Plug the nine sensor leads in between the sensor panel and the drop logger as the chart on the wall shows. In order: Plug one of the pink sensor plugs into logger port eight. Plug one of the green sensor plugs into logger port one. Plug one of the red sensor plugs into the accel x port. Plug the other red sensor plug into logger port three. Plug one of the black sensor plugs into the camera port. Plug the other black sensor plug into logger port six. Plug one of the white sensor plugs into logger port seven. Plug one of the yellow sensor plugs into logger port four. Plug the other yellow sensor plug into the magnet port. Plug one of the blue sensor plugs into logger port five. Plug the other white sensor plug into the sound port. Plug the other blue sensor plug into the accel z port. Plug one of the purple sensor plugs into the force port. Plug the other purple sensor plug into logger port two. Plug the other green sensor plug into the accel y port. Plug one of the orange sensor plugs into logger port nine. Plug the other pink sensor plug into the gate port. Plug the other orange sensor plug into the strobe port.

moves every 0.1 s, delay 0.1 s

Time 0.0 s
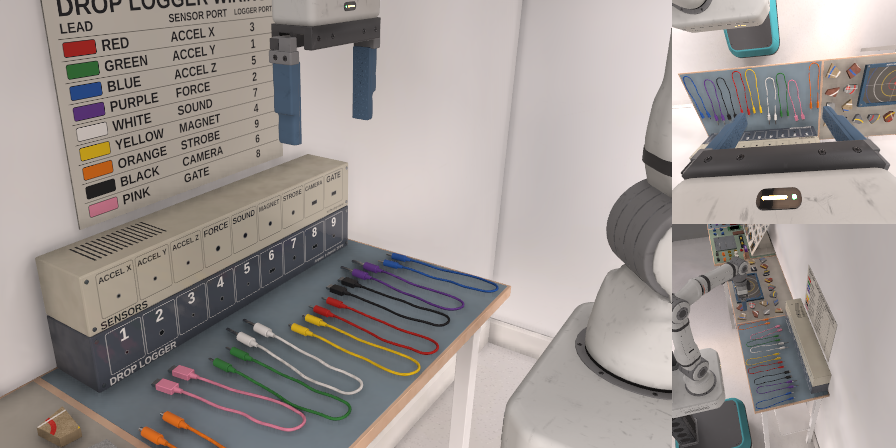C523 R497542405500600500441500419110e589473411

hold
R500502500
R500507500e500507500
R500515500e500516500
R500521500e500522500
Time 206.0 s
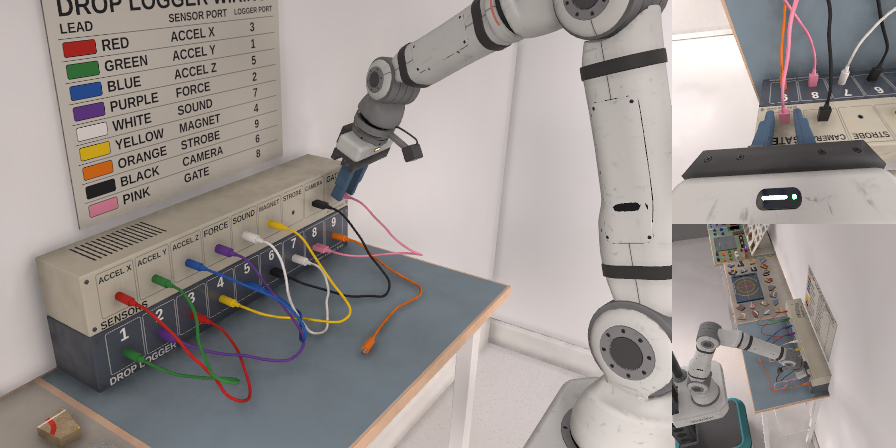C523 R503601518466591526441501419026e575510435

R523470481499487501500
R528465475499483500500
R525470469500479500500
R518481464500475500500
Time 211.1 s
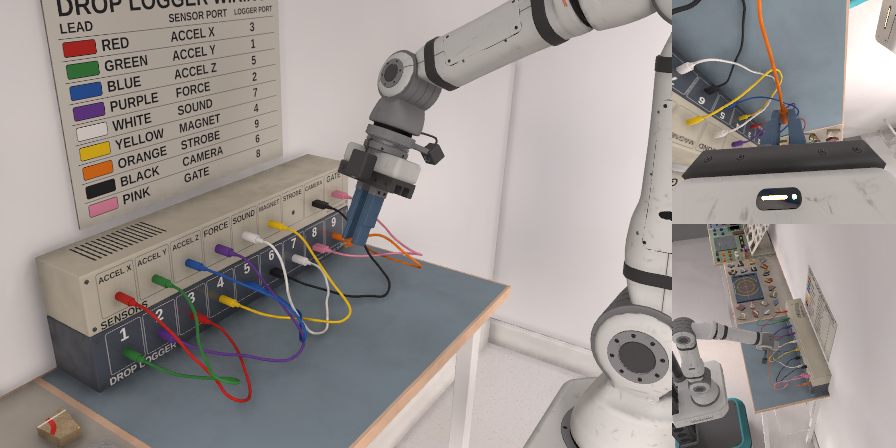C523 R505594456465591477555500416010e590506414

R486497538500538500500
R487496537500538500500
R487496537501538500500
R487497536501538500500
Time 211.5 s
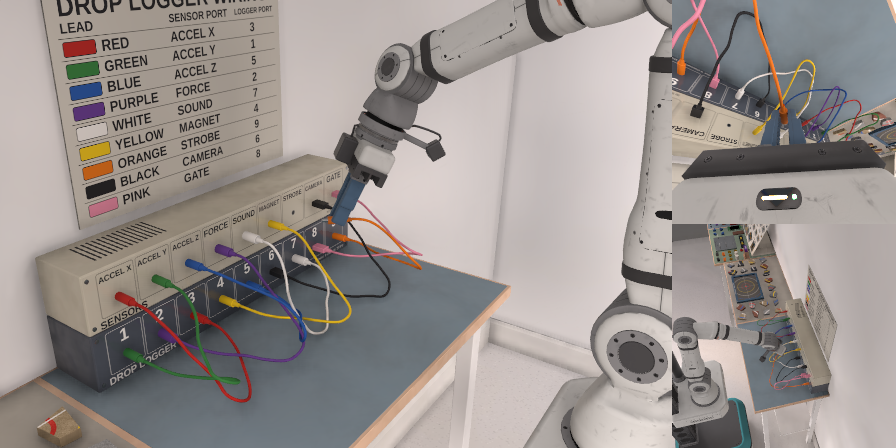C523 R500593471458591498504500400010e588506415

R487500536501537500500
R485509533500532500500
R484517528500526500500
R485522521500517500500
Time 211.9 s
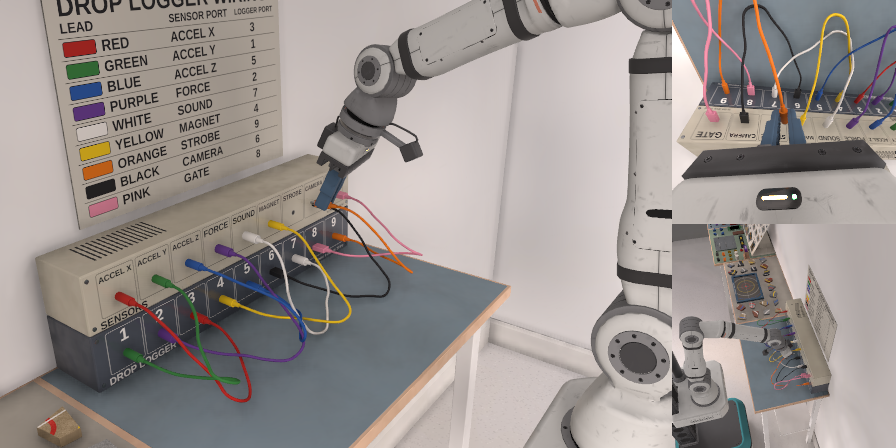C523 R493594487464591520451500413010e580507422

R488521513501509500500
R493513505
R498504501500501500500
hold
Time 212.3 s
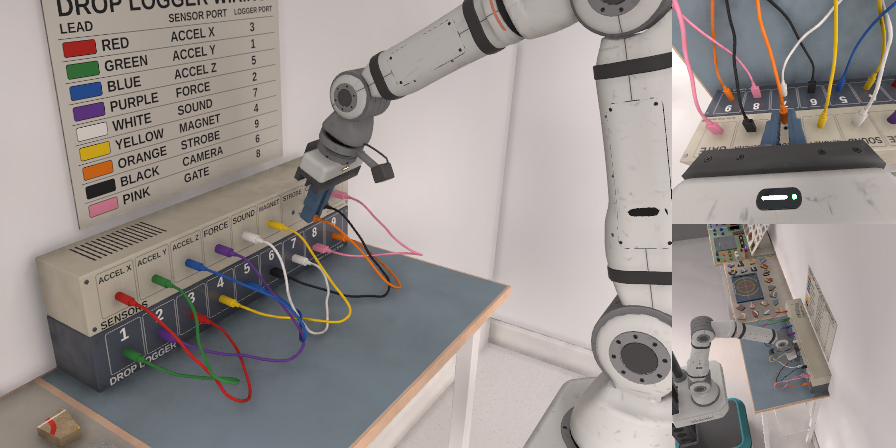C523 R489601492467591525441501419010e575508425

hold
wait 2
R500500500
hold
R496500503
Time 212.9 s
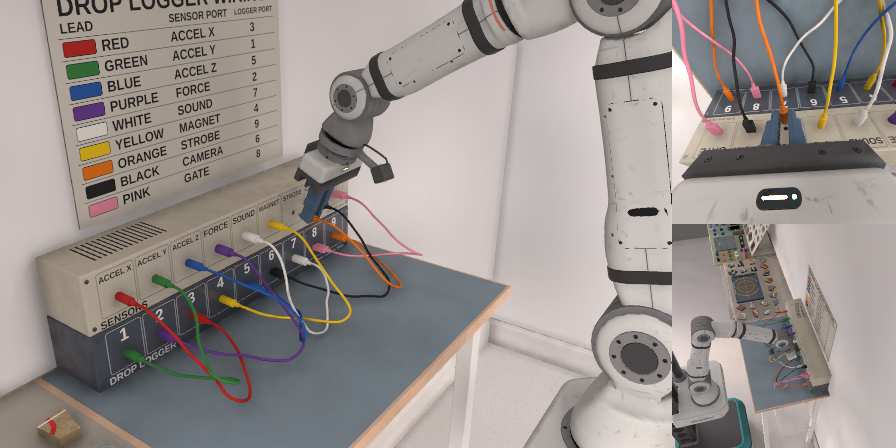C523 R489601492467591525441501419010e575508426

R493500505
R493500505
R496499503
R498499502
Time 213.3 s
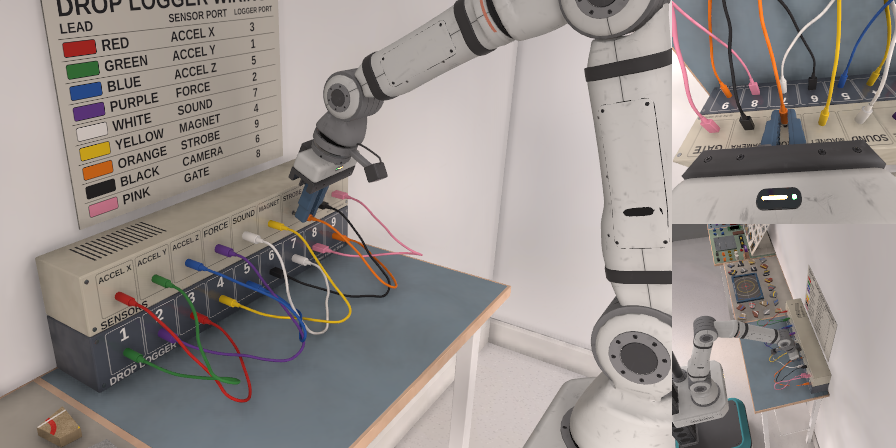C523 R487601494467591525441500419010e573509427

R498500502
R498500503
R497501503
hold
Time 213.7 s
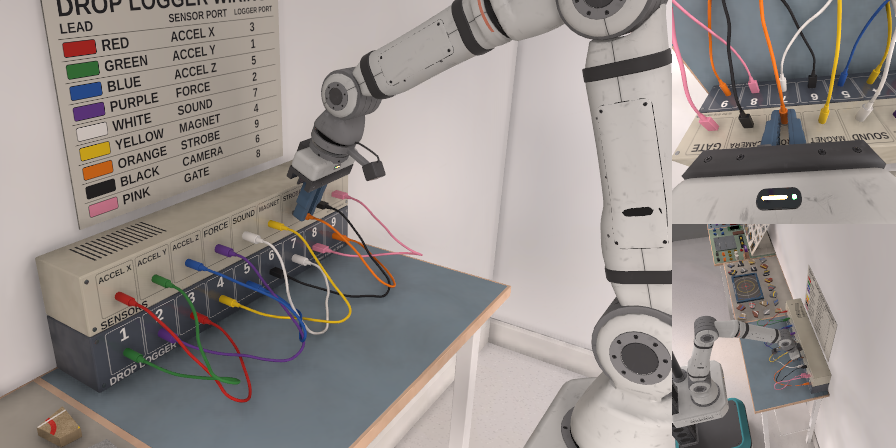C523 R486601494467591524441500419010e572509428

hold
hold
R496501503
R494501505
R492501506
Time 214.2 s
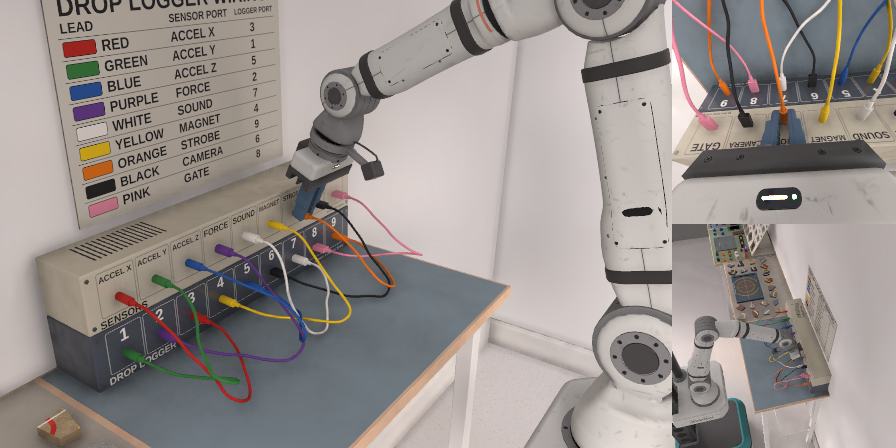C523 R486601495467591524441500419010e572509428

R490501507
hold
hold
R497501502
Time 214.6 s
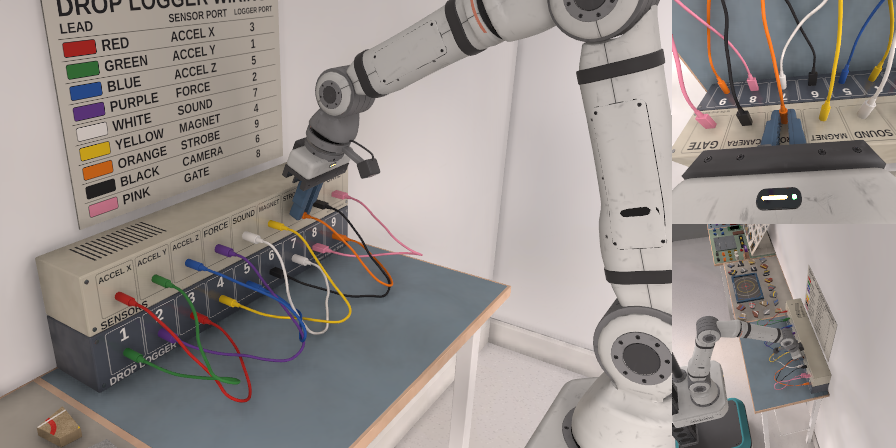C523 R485601495468592524441500419010e570510429

R500501500
R501501500
hold
hold
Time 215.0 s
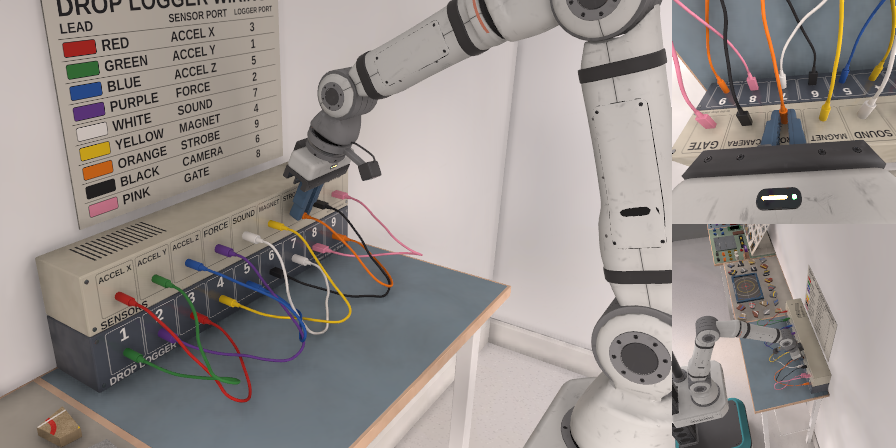C523 R485601495467591525441500419010e571510428

R500500500500500500514
R499500501500500500512
hold
hold
hold
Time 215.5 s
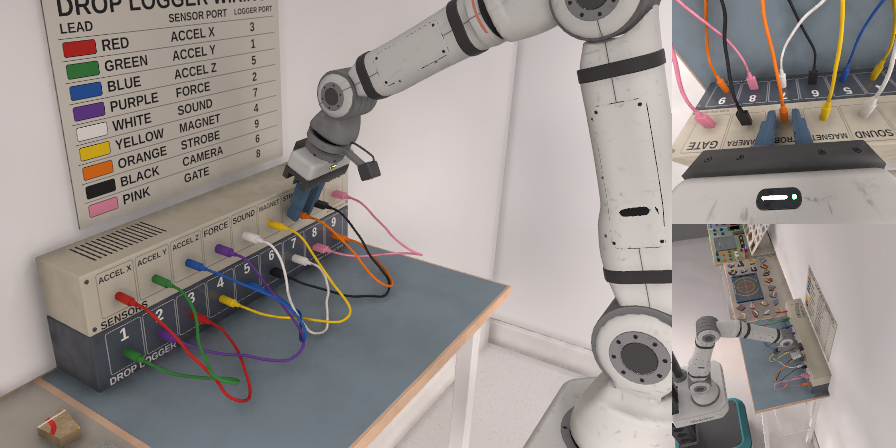C523 R485601496467591525441500419022e571510429

hold
hold
R503489498500500500537
R506477495
R511464489
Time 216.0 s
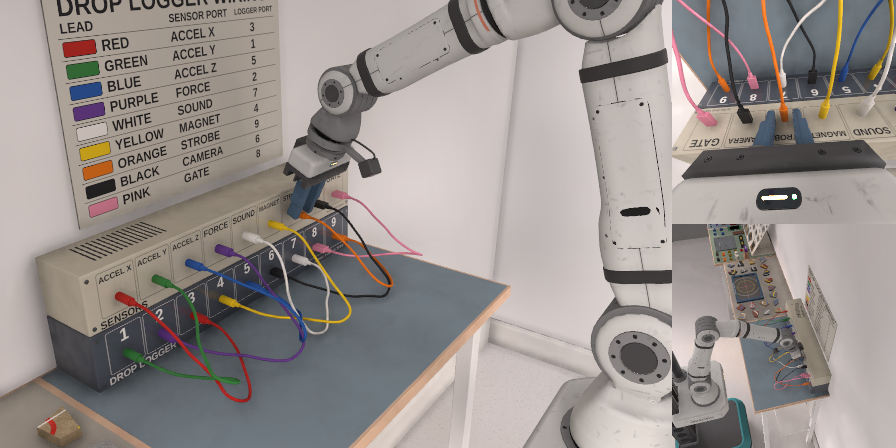C523 R486597495466591525441500419033e573509427

R514459482
R517459473501500501500
R520465465
R521473459501500501500
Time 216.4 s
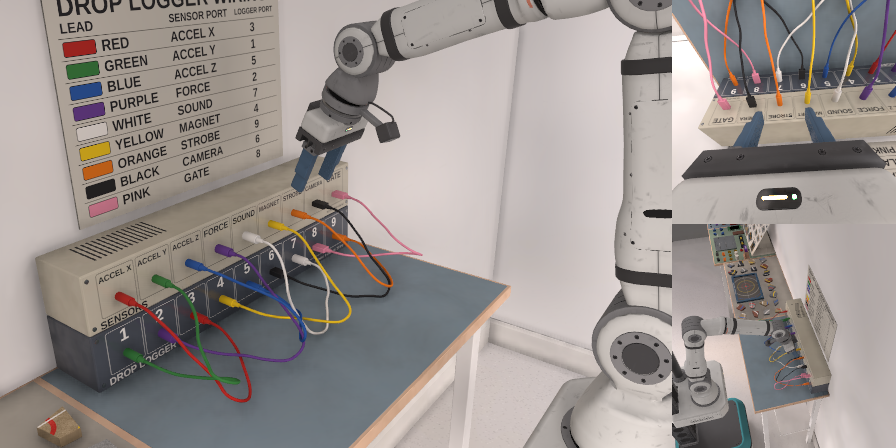C523 R491583486466590526441501419059e582507420

R521478457501500502500
R520481456501500502500
R520483458501500502500
R516487466
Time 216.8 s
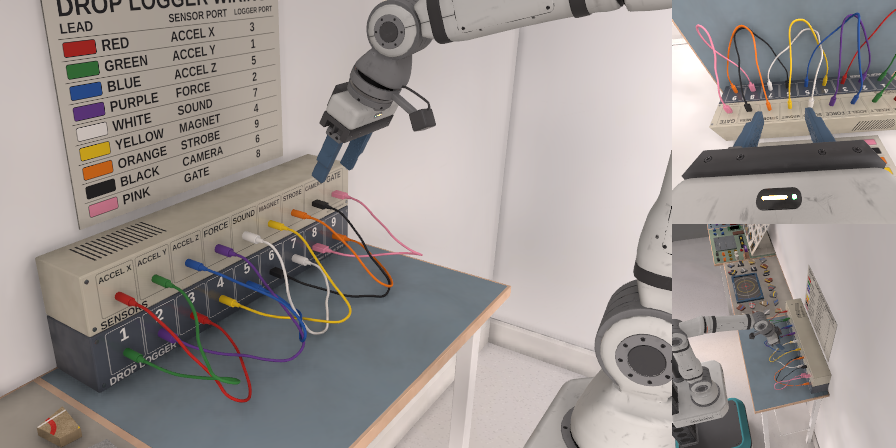C523 R500573469463589528441501419059e598506408

R512491476
R505495488
R501498496500500500500
hold
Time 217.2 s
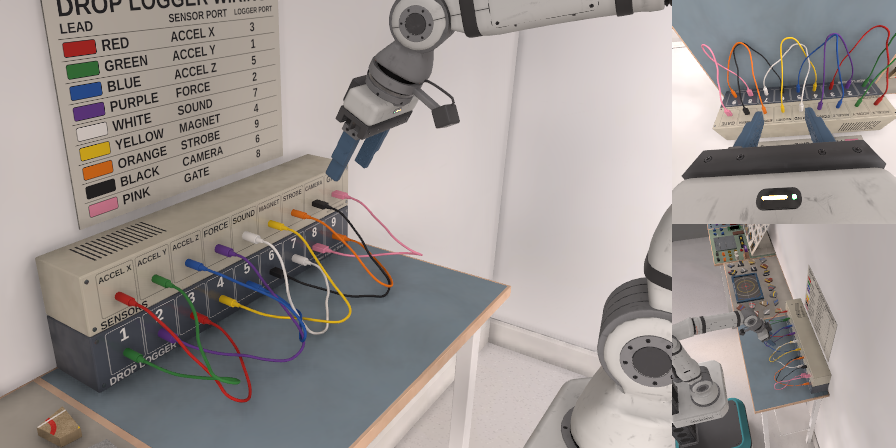C523 R503570460463588528441501420059e608507404

hold
hold
hold
hold
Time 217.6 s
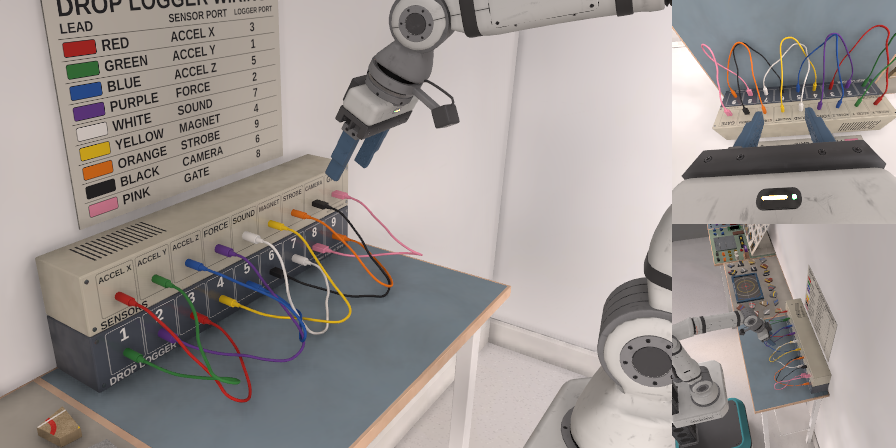C523 R503570460462588528441501420059e608507404

hold
hold
hold
hold
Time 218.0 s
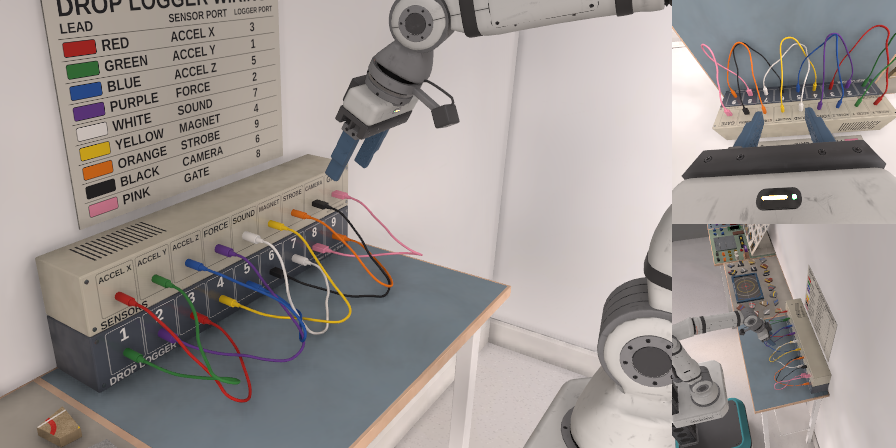C523 R503570460462588528441501420059e608507404

done
